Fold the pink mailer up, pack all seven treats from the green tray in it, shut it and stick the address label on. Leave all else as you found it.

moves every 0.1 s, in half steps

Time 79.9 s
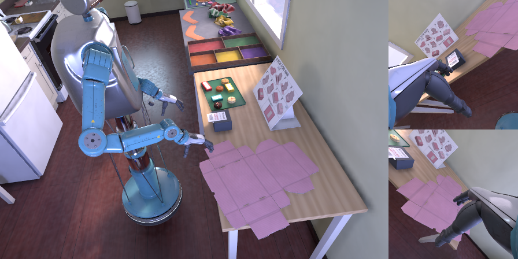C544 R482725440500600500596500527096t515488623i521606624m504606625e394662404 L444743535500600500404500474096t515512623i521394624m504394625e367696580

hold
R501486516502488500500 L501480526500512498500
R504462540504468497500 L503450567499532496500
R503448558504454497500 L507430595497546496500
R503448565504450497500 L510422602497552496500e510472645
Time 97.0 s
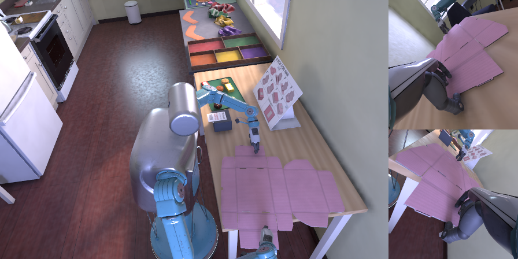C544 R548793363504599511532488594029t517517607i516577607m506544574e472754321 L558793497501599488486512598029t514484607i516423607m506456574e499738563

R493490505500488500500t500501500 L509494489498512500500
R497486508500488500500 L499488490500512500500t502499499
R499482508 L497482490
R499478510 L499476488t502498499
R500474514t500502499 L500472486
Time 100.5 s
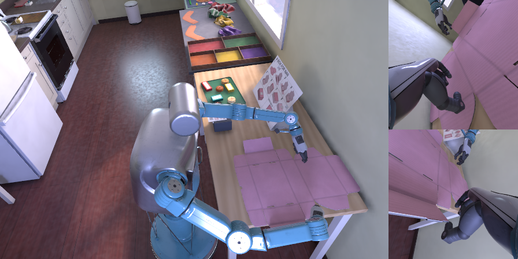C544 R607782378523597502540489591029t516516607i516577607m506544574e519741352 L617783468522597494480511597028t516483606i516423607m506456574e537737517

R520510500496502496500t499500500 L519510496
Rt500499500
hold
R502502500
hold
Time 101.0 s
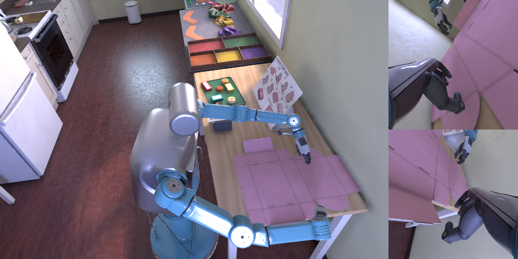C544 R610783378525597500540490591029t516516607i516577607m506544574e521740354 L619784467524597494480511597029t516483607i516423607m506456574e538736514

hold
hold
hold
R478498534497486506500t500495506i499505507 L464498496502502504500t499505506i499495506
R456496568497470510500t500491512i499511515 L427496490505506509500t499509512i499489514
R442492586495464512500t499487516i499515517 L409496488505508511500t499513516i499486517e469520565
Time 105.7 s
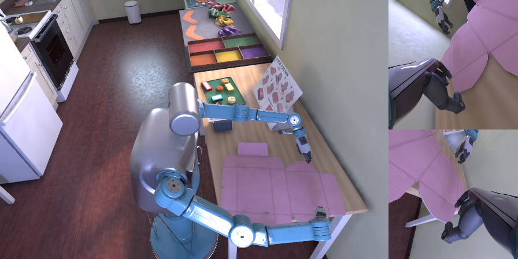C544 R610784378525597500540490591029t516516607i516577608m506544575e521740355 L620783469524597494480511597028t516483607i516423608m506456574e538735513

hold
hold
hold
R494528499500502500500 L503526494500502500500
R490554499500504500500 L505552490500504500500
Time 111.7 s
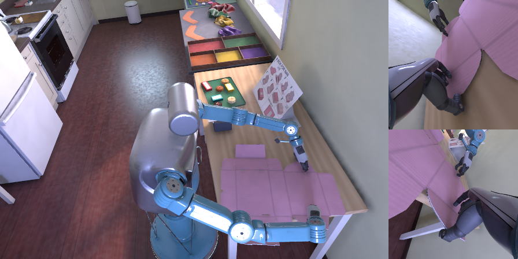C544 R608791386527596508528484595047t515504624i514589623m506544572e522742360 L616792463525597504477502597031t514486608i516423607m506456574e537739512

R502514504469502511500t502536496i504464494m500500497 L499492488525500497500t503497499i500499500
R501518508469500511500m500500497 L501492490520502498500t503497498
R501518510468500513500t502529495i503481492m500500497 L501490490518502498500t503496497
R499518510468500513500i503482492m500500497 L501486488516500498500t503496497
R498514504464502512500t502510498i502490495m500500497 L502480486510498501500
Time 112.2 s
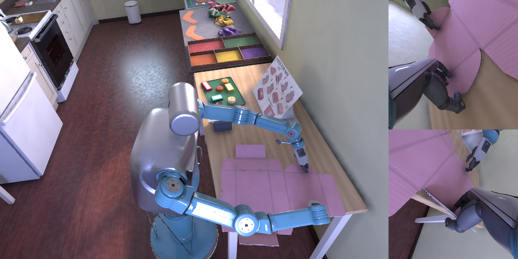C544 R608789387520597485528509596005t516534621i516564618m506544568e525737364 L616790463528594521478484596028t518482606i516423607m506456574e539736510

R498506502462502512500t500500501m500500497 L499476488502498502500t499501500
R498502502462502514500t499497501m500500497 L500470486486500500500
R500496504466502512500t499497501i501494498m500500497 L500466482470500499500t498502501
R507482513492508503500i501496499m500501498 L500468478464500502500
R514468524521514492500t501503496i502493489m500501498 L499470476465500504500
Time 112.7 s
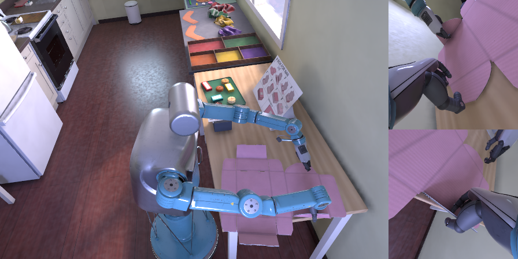C544 R609787388511592463529533590006t516532622i518561616m506544564e530728375 L616782457526596506478500597029t516483607i516422607m506456574e539736512

R511462525540512486500t501502487i501497487m500501498e484532442 L497476474475500503500
R505462527544504483500t501497483i500504492m500501498 L496482477
R503468528540500484500t500493487i499509500 L496488477496500502500
R503476528534500488500t500503495i500498503m500498512 L498492478
R501484526523500492500t500502500i500499502 L500494480
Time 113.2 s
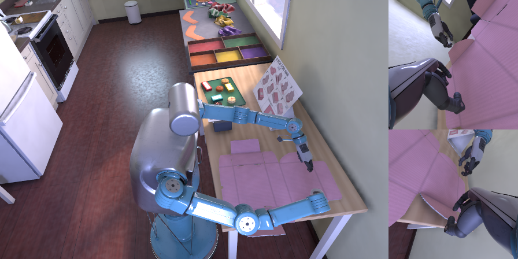C544 R611778397523597495535496593009t517530605i518563608m506545563e525737363 L615777450524597495477511597029t516483607i516422607m506456574e539736511

R501506494492500503500t500497501i499504500 L499502506
Rt500488500i498513499m500500502
R501504492494500501500t499483501i498517499m500501501
Rt498484507i498517508 L500500498
R498500498t497485511i498514511
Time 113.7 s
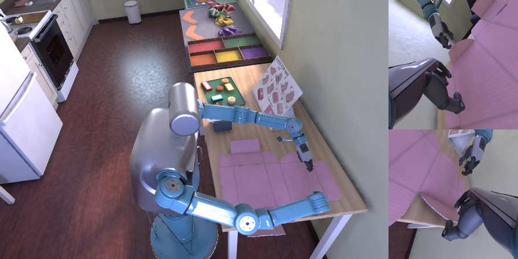C544 R611779396522597492535500594024t516520607i516574608m506543573e526736364 L615777451524597495477511597029t516483607i516422607m506456574e539736511

Rt498490510m500500501
Rt498494505
R495496493t501503496i501495493 L499502512
R476478477504498502500t502506491 L495506548500494500500
R465470474508496503500i501496493 L489510581500490500500
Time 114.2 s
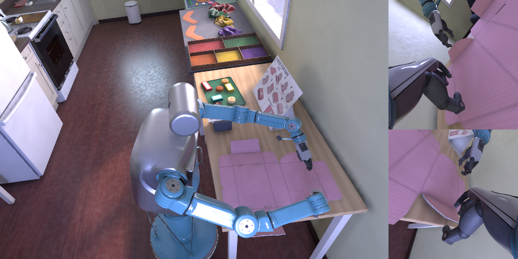C544 R609777394521597493535499594035t515512613i516581613m506544574e524738360 L615778455524597495476511596029t516483607i516422607m506456574e538737515

R472492499506496505500t501504494i501497495 L488514595500490500500
R487520529499496506500t500502500i500497499 L490516595500490500500
R493532544t500500499i500500499 L494518596500490500500
R495530544498498504500t500503499i500497499 L497524584500492500500
R495528542500496504500t501510497i501491497m500500497 L501546548
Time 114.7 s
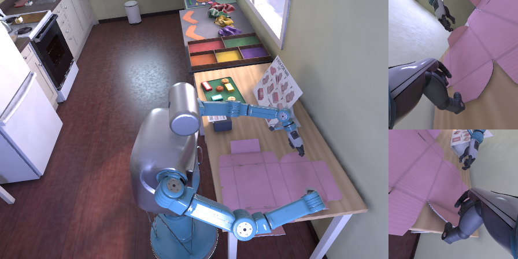C544 R604780400518598495532499595030t516516608i516578609m506544574e523741362 L613782480525597497467511594029t516483607i516422607m506456574e530741531

R496522536500496504500t501516496i502485495 L502562514502498502500
R498514520t500498499i500502500m500500501 L502552498
Rm500500502 L501530494
L501514488
L502506480500502500500
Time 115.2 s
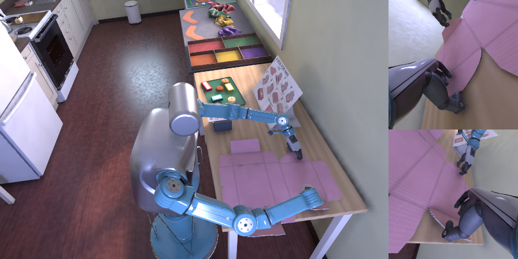C544 R604783405516599495530500595027t516518607i516576608m506544574e524741365 L613793481525597498466510594029t516483607i516422607m506456574e529745528

L505504470500504500500
L510504459500508500500
L514502447500512500500
L515502439500514500500t501500500
L517502437500514500500
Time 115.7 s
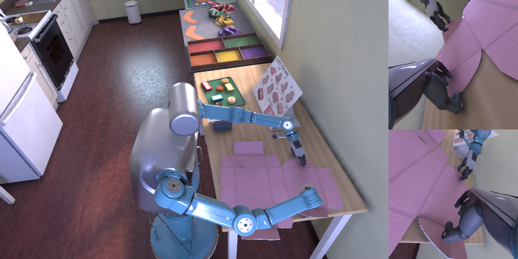C544 R604783405516599495530500595029t516517607i516577608m506544574e524741365 L616793470524597496474510596029t515483607i516422607m506456574e534743518

L516502445500512500500
L510502467
hold
hold
Lt501500499
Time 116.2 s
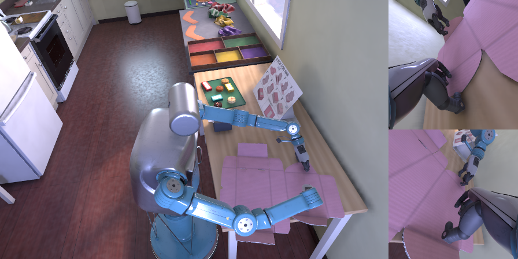C544 R604783405516599495530500595029t516517607i516577608m506544574e524741365 L618793462524597495479510597029t516483607i516422607m506456574e537740509

R498512498500502500500 L502504500
R493542493500506500500 L504508500504504500500
R491564489500506500500 L504510500506508501500
R495556491500504500500 L502510502t500501500
R498534498
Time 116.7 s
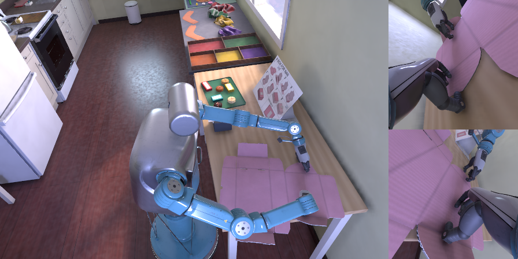C544 R602793403516599495534499594029t516517607i516576607m506544574e521746364 L618793462524597497483507598028t517483606i516423607m506456574e539738506

R498520500
L500510500t500502500
L500510496t500502500
Ri500501501 L501510492i500500501
L501510488
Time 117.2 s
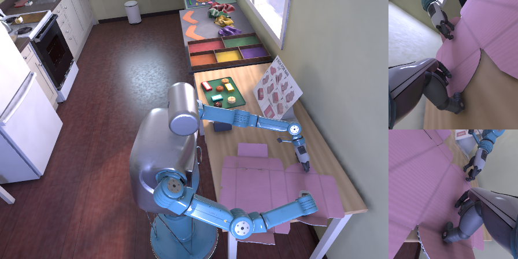C544 R602793403517598495534499594028t515517607i516576607m506544574e521746364 L618793462524597497483507598029t516484607i516423607m506456574e539738505

Ri499502502 L499510488
hold
Rt501499500
hold
Lt502498499
Ri499503502 L501510490
L501508490
Rt502499501i499503503 L499506488t502497499
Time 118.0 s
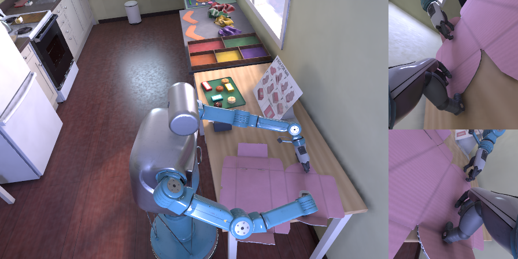C544 R602793403517598495534499594029t516517607i516576607m506544574e521746364 L618793461524597498483507598031t515485607i516423608m506456574e539738505

L501502488
Ri499504503 L502500486i500499500
L500496486t502496498
L500494486500500500500
L502492486
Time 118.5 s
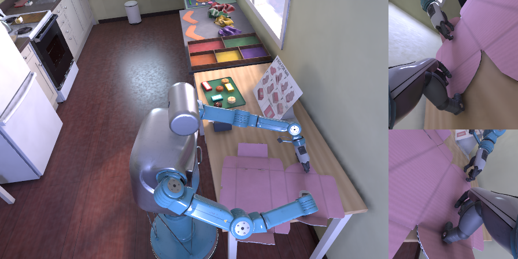C544 R602793403517598495534499594029t516516607i516576607m506544574e521746364 L618792461524597498483506598031t515485608i516422608m506456574e539738506

Rt502500500i499505502 L502490486502500502500
L500488486504500502500t503495497i500501500
Ri499506503 L500488486504500500500
L500490484506498501500
L500492484506498503500
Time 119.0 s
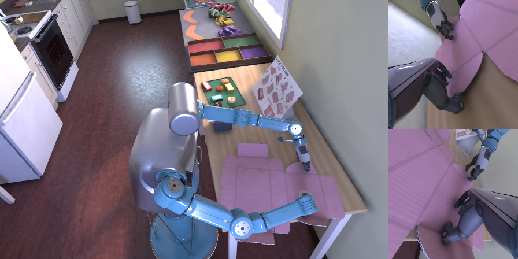C544 R602793403517598495534499594029t516516607i516576607m506544574e521746364 L618790461523597503483501598029t515484607i516423608m506456574e539736505

Ri499506503 Lt504496497
Ri499507503 L500496484500500500500
hold
hold
Lt504496496
L500500484504500498500
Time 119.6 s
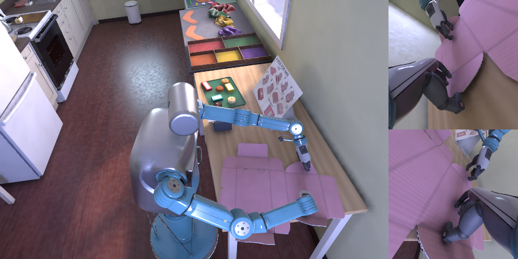C544 R602793403517598495534499594029t516517607i516576607m506544574e521746364 L618789461523597505483499599028t516483607i516423608m506456574e540736505

Ri498508503 L500498482523500492500t504497496e504490502
L498494480536500488500
L499486476523500492500
L497480472502500500500
L497472468482500502500t502499497
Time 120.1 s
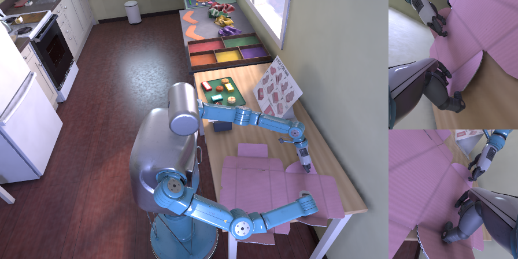C544 R602793403517598495534499594029t516517607i516577607m506544574e521746364 L618787461528594521483483597028t517482606i516423608m506456574e541733505

L496468463468500501500
Rt501500499i498508503 L494470461461498504500t501499497
L494476461465498508500
L496486463477500508500
Rt500499500 L495494467489500505500t501501498
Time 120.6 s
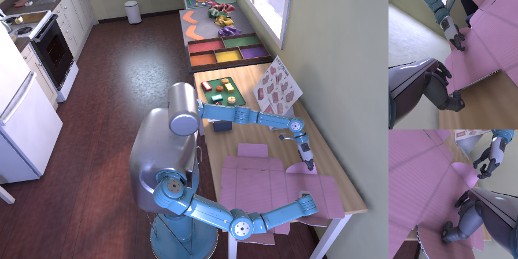C544 R602793403517598495534499594028t517517606i516577607m506544574e521747364 L617777452525597496483509598025t517480605i516423608m506456574e540734507

L497498470t501503499
L497498472t501505500
Rt500498500 L497500474t501505500
L500500486t501505500
L505498513t499503500
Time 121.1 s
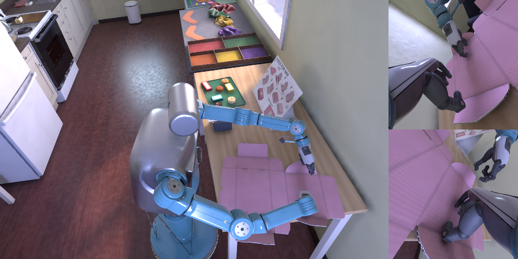C544 R602793403517598495534498594029t517517607i516577607m506544574e521747364 L616776446524597494483510598027t518482606i516423608m506456574e540734505

R498512502 L508496535
R498488502t499498500 L509494545t499501500
R485464504498498502500t499494503i498512506 L507492545498494504500t500496500i501504500
R448450515498494500500t499491510i499513511 L498496540490478521500t500490500i501510500
R411452523500492500500t499489515i500509514 L490500533484464536500t501488500i501512500
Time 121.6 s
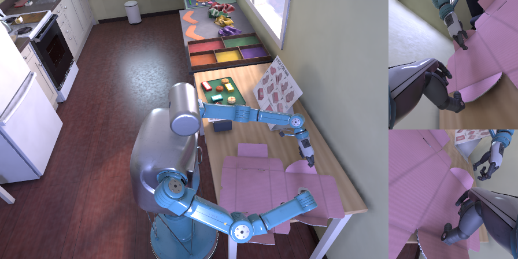C544 R600788404516599495533500594037t516513608i514587612m506544574e519748360 L617774455521598493479511597026t517482607i516425608m506456574e540733511

R397456523502490500500t501486514i502505511e458530443 L489502527484456540500t501490500i501512500
R397456521502488502500t500484509i502508505 L489504529483454542500i501505500
R397458521502488502500t501485502i501509500 L487504531481454542500i501505500
R395470525500488496500t500491499 L487504531481456542500t500496500i500503500
R385500536496490481500t499495499i500503499 L487504531483456542500t499502499i500504499
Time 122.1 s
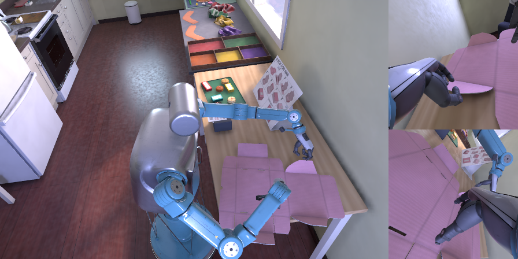C544 R570775411520598497523499597068t516490624i515603625m506544574e507755347 L612775464485596477434508575007t518469607i518438608m506456574e538735517

R378526547492492467500 L489508527480456538500t500504500i500501500e486510533
R378536553492492461500 L494518515473456529500t500498500i500501500
R380538551492492459500 L499530506466454520500
R382538548492492459500 L502534500464454514500
R397530541494492463500 L502532500464454514500t501498498i501504498
